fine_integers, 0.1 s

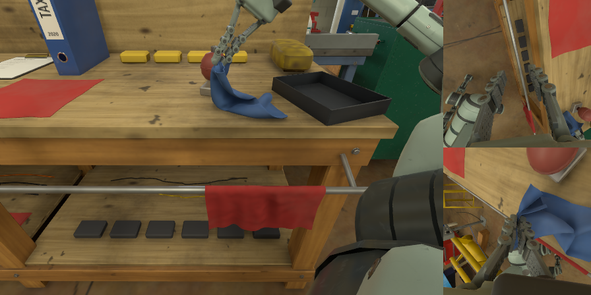R 495 -421 986, 35 45 -82, -50 -65 -57, 3. L 651 103 1047, 25 -24 -94, 66 -67 34, 44. Camera 130 -62 1107, 58 -58 -58, -70 -71 0
49547,-42121,98650,-24185,8199,-2560,313,65087,10267,104738,26003,10683,1965,4411

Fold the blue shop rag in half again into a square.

50737,-40780,97550,-25532,8787,-2026,489,65104,10284,104722,25999,10680,1955,4410
